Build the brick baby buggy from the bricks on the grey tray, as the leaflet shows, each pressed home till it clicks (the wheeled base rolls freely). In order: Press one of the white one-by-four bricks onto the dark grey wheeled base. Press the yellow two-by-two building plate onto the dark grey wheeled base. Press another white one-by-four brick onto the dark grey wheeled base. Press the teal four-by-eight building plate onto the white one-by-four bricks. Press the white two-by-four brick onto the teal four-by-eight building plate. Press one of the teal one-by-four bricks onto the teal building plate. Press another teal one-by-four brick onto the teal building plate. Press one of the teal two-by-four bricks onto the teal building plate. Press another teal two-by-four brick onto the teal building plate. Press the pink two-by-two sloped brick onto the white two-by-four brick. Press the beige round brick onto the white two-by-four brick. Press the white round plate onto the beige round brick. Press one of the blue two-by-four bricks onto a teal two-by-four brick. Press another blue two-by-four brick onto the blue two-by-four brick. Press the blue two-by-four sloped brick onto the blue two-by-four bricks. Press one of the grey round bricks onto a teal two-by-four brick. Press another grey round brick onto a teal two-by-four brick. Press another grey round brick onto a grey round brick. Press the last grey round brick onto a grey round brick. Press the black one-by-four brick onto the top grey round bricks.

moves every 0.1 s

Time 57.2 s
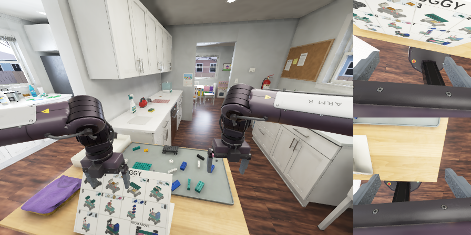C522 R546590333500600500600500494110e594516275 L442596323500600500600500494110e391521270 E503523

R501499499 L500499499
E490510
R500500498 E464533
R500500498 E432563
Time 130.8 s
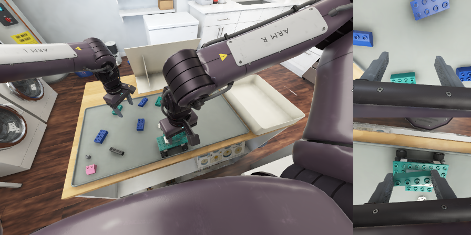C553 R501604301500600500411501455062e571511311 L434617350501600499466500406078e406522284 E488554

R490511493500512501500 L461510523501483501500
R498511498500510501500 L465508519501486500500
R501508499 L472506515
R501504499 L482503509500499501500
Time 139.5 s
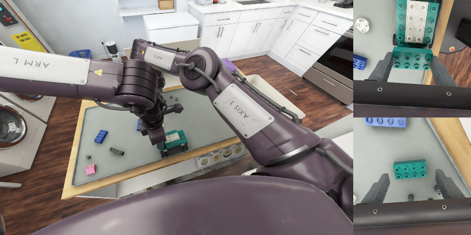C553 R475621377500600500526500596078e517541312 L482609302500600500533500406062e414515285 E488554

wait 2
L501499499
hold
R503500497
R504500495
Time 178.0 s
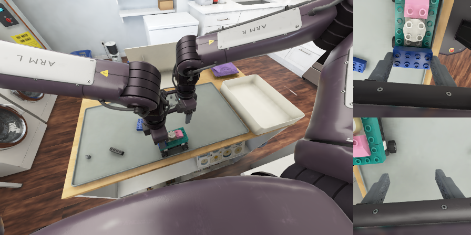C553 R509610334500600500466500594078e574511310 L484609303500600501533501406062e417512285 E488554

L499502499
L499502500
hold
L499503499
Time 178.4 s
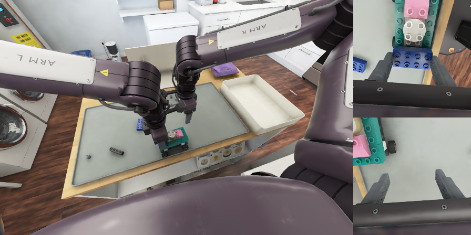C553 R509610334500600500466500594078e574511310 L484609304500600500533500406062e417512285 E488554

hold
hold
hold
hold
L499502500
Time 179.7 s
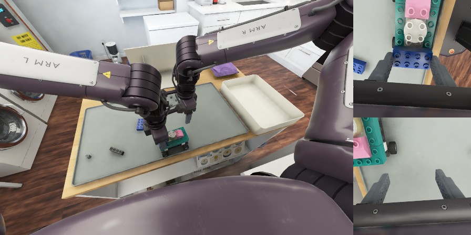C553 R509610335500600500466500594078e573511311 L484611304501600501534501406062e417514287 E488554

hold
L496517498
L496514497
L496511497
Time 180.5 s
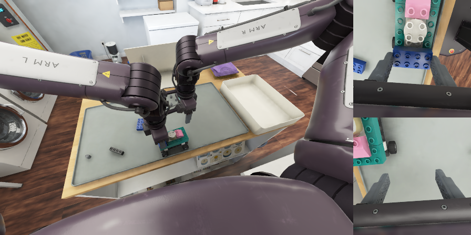C553 R509610335500600500466500594078e573511310 L484610304500600501534501406062e417514286 E488554

L497510498499501500516
hold
L498510498
hold
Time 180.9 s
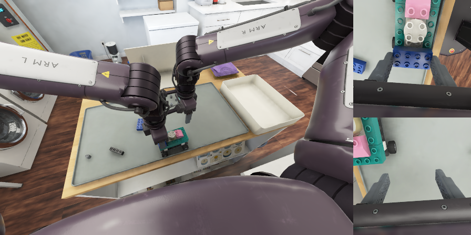C553 R509610335500600500466500594078e573511310 L484611304500600501534500406065e417514286 E488554

hold
L500504499500500500500
L500496498
L500484498
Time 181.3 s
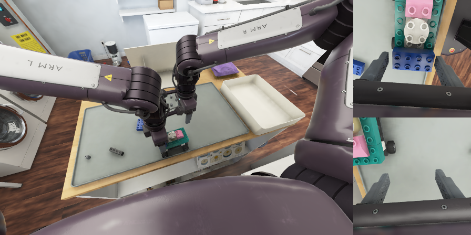C553 R509610334500600500466500594078e574511309 L484612303500600500534500406078e417514286 E488554

L497473500e496485489
L486466508
L474467516500501500500
L463482522500506500500
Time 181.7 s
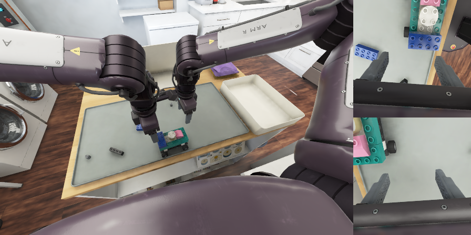C553 R509610334500600500466500594078e574511310 L476598309500600500532500405078e412508279 E488554

R498499499 L457500525500513500500
R491495500 L456511525500516500500e483504491
R482491500500501500500 L457515524500516501500e486505493
R468497499500505500500 L457516523500516501500e488507495
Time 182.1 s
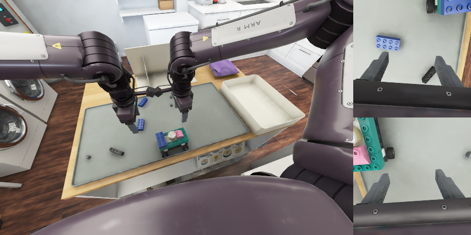C553 R505608334500600500467500594078e571510310 L459602319500600500512500401078e403509274 E488554

R455506497500508500500 L457516523500516500500e490507497
R448511498500509500500 L457515525501516500500
R447513499500509501500 L457515526501516500500
R449515499501510501500 L458515525501516500500e492516504
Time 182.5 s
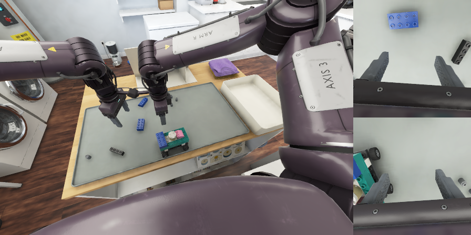C553 R481613334500600499481501598078e552515314 L438610332501600500484500401078e400512273 E488554

R451515499501510500500 L458515525501516501500e493519507
R450515498500509500500 L459516525500516501500e496520509
R451514498500509501500 L461515524500515500500e498522511
R460512498501506501500 L468512520501509500500e499520510
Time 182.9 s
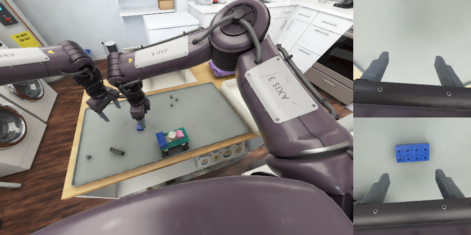C553 R459619334500600499495501600078e530523313 L420617343501600499463500407078e397521276 E488554

R472508499 L477508514501503501500e501513508
R487504498 L490503507
hold
hold
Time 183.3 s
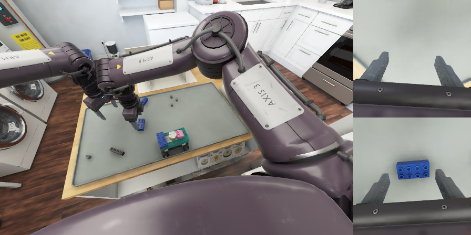C553 R454621334500600500496500600078e522526311 L416619346500600500462500408078e397524277 E488554

hold
L500499499
hold
R502500500
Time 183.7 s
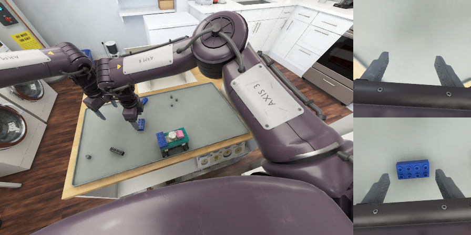C553 R454621334500600500496500600078e522526311 L415619346500600500462500408078e397524277 E488554

hold
hold
hold
hold
R502509499
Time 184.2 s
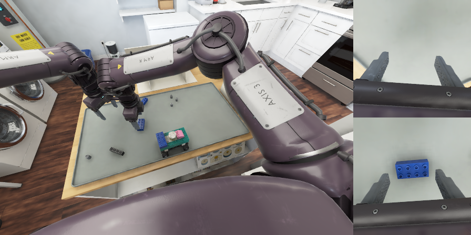C553 R454621334500600500496500600078e522526311 L415619346500600500462500408078e397524277 E488554

R503519500
R503520500
R501514499
R501507499
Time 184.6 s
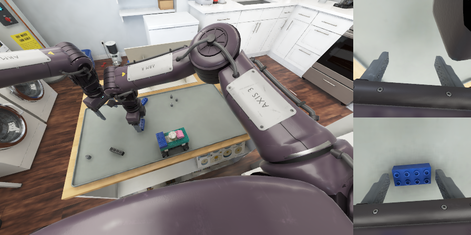C553 R454629334500600500496500600078e521531312 L415619346500600500462500408078e397524277 E488554

hold
hold
R501499499500500500460
R501500499500500500460
R502500499500500500460
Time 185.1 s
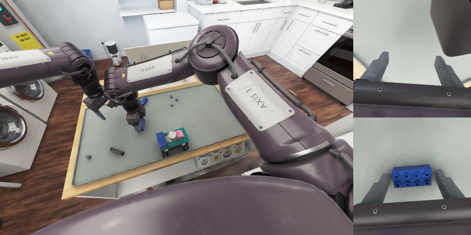C553 R454630334500600500496500600078e521531312 L415619346500600500462500408078e397524277 E488554

hold
R501499499500500500460
R501499499500500500490
R501499499500500500490
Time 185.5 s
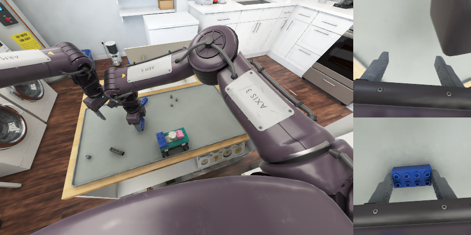C553 R454630334500600500496500600062e521531312 L415619346500600500462500408078e397524277 E488554

R502499499500500500490
hold
hold
R501499499
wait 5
R502499498
hold
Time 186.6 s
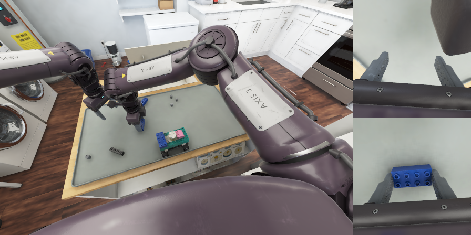C553 R454630334500600500496500600062e521531312 L415619346500600500462500408078e397524277 E488554

hold
hold
R503487499 L511499506
R505474497e505483497 L522500515
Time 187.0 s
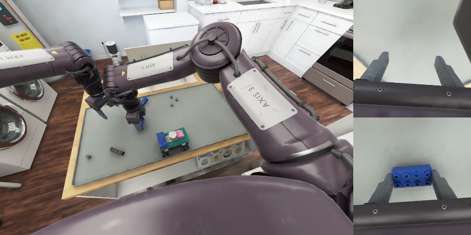C553 R455626334500600500496500600062e522530312 L419619348500600500462500408078e398524278 E488554

R510462492500497500500 L533501523
R516456485500494500500 L538501528
R522459478500494500500 L539500530
R527465473499494500500 L538500530
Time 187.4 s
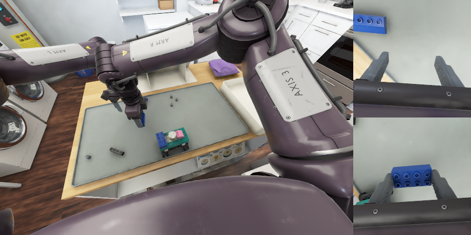C553 R462609327500600501488499599062e531518311 L434620361500600500462500408078e413527289 E488554

R532472469499493500500 L538502529500499500500
R536478465499493500500e536482499 L537503529
R538482463499493499500 L532502524
R537485463500493499500 L524500517
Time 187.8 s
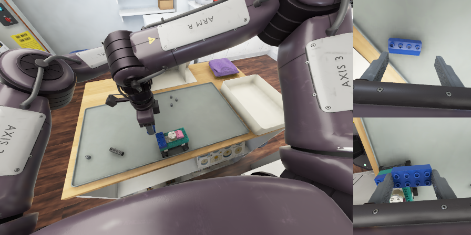C553 R477599312500600501478499597062e547509311 L448621373500600499462499407078e435535298 E488554

R530493468500494499500 L512499508
R523501475499494499500 L503499501
R513508484499493499500
R505512493499493500500
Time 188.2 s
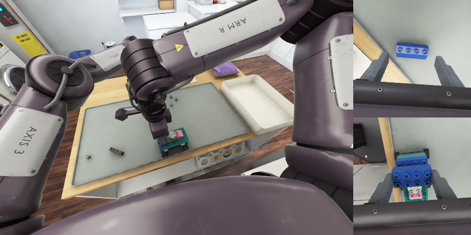C553 R485600303500600500468500595062e556509311 L450621375500600500462500407078e442538299 E488554

R501510498
R500506499
R500502499
hold
hold
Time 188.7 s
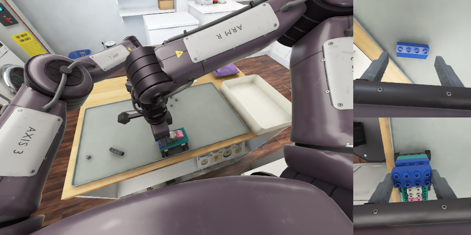C553 R485603303500600500466500594062e556510312 L450621375500600500463500407078e442538299 E488554

hold
R500500499
hold
L500500496
R499500498
L500499496
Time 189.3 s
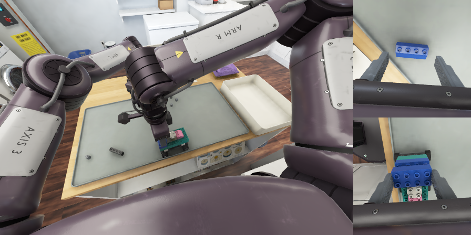C553 R485603303500600500466500594062e555510312 L450621374500600500462500407078e441538299 E488554

hold
hold
hold
R500502500 L500509498501501500500
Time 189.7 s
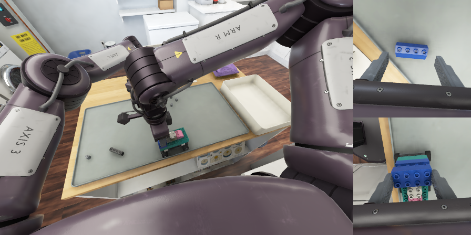C553 R485603303500600500466500594062e555510312 L450621374500600500462500407078e441538299 E488554

R499504500501501500500 L499519498501502500500
R499505500e497500500 L499521497
R500505500500500500500 L500515498
R500503499 L500507497500500500500
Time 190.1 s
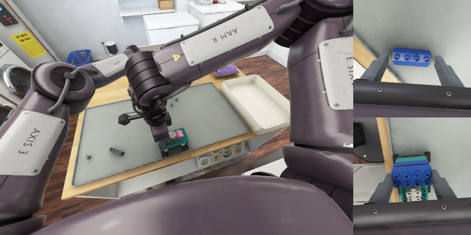C553 R485605303500600500467500594062e554510312 L450630374500600500461500408078e440542300 E488554

hold
L500500498
L500500498
hold
L500499497500500500460
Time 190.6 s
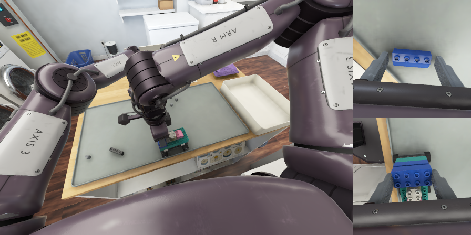C553 R484605304500600500467500594062e554510312 L450630374500600500461500408078e441543300 E488554

R501502498 L500499497500500500460
L500499498500500500460
hold
hold
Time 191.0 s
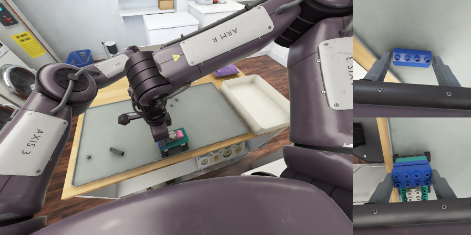C553 R485605303500600500467500594062e554510312 L450630374500600500461500408064e441543300 E488554

L500499497500500500460
L500499497500500500490
L500500497500500500490
L500500497500500500490
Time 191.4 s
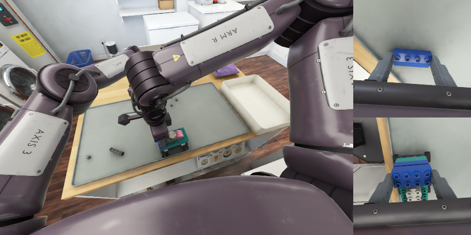C553 R485605303500600500467500594062e554510312 L450630374500600500461500408062e441543300 E488554

L500499497
R500502499
hold
hold
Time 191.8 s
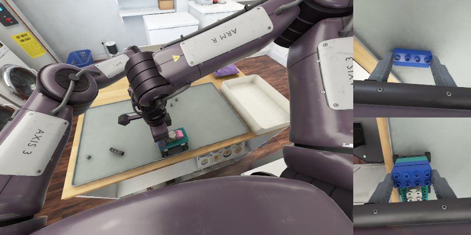C553 R484605303500600500467500594062e554511312 L450630375500600500461500408062e441543300 E488554

hold
hold
R501507499
R501512499
R501515499
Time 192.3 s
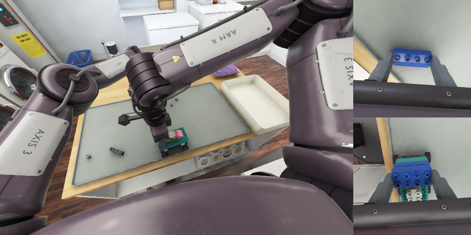C553 R484606304499600500467499594062e554511313 L450630375500600500461500408062e441543300 E488554

R501516499
hold
hold
R502513500
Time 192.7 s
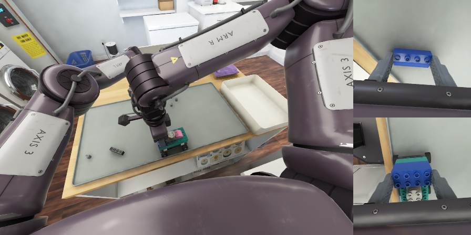C553 R484606304500600500467500594062e553512314 L450630375500600500461500408062e442544301 E488554

R502509499
hold
R502509499
hold
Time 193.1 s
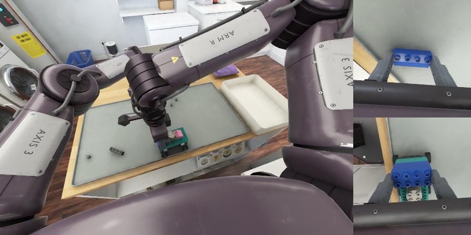C553 R484606304500600500467500594062e554511313 L450630375500600500461500408062e442543300 E488554

hold
hold
R502509499500500500516
hold
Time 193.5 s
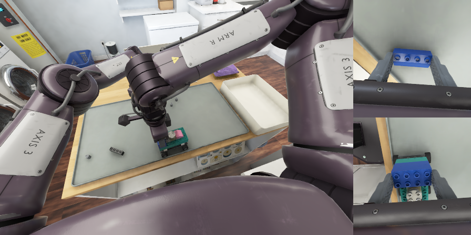C553 R484606304499600500467500594062e554511313 L450630375500600500461500408062e442543300 E488554

hold
hold
hold
R500500499500500500500
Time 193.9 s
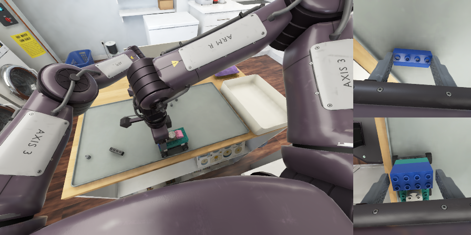C553 R485608303500600500467500594078e554512313 L450629374500600500461500408062e442543300 E488554

R500492498
R500481499
R501468502500500500460
R502458509500500500460e511475483
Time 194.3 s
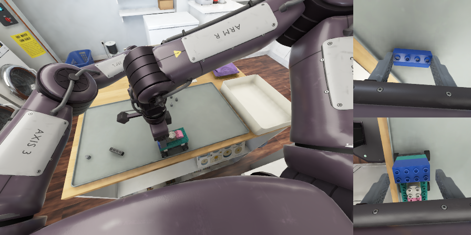C553 R485601304500600500467500594078e556509311 L450629374500600500461500408062e441543300 E488554

R502461520500500500460e509471479
R503478534e505484488
R504497544500500500460
R504512548500500500471
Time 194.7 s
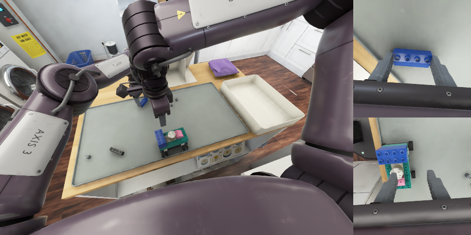C553 R486590318500600499467500594042e558502306 L450629375500600500461500408062e441543300 E488554

R504520548
R505522546
R505522544
R505522544
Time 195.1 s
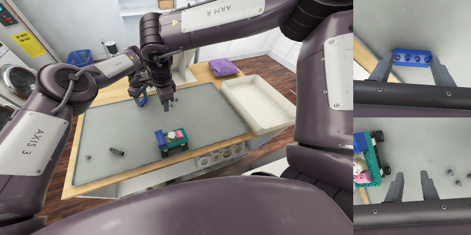C553 R488600339500600499467501594028e555508310 L450630374500600500461500408062e441543300 E488554

R505522545
R505522546
R505522546 L500495495
R504521546 L501484492
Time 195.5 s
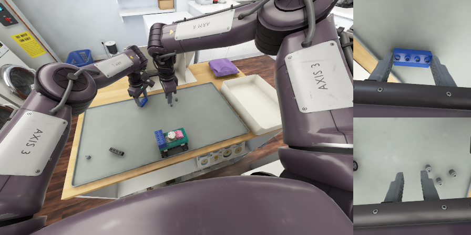C553 R491610359500600499467501594028e548516314 L451629374500600500461500408062e441542299 E488554

R504521545e473534510 L504475485500498500500
R504522544e468540508 L511470474500493500500e475471492
R504521540e463541504 L516470464500490500500
R502515532e461539499 L518473459500490500500
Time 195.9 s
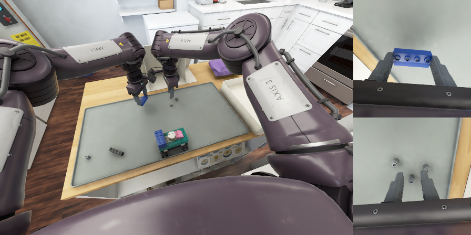C553 R493619379500600499467501594028e536530317 L455617364500600501469501405062e428529295 E488554

R499509519e468533496 L519478457499490499500e478478487
R498503507e482520497 L520482456499489499500e485475486
L520483455499489500500e489479487
L522482456499489500500e493480487
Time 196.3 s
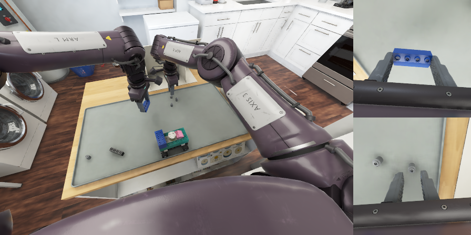C553 R493621386500600499466501594028e528538317 L463608346500600501484501401062e419518288 E488554

L522482457499489500500e495483488
L521481457499489500500e496483488
L521481457499489500500e499482488
R501500497 L523481456499489500500e501485490
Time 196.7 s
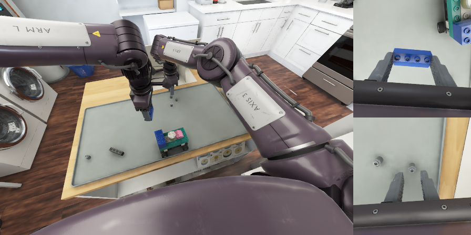C553 R493621386500600499467500594028e528538317 L472600328500600501501501400062e416509282 E488554

L524482456499489500500e504483489
L522484457499489500500e504484490
L520489460499489500500e502492495
L516497467499489499500e501500501
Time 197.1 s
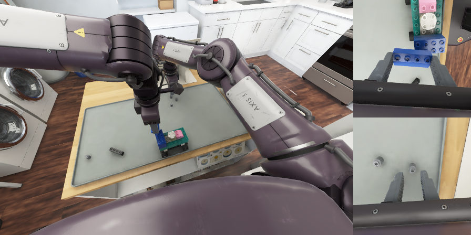C553 R493621386500600500467500594028e528538317 L482593310499600501517501402062e416503278 E488554

L511506477499489499500
L506512487499489500500
L503512494499492500500
L501508497
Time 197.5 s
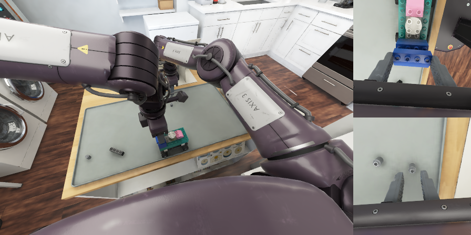C553 R493622386500600500467500594028e528539317 L485597303500600500532500405062e417506280 E488554

L500504499500499500500
hold
hold
hold
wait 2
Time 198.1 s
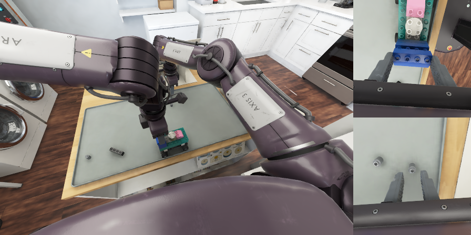C553 R493622386500600500467500594028e528538317 L485598303500600500533500406062e417507280 E488554

R502499496 L501499500
hold
hold
hold
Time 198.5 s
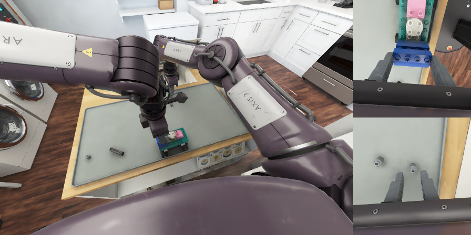C553 R493622385500600500467500594028e528538317 L485598303500600500533500406062e417506281 E488554

R503509498 L500502499
R503519499 L500504498
R502520499 L501505499
R501514498 L501505500
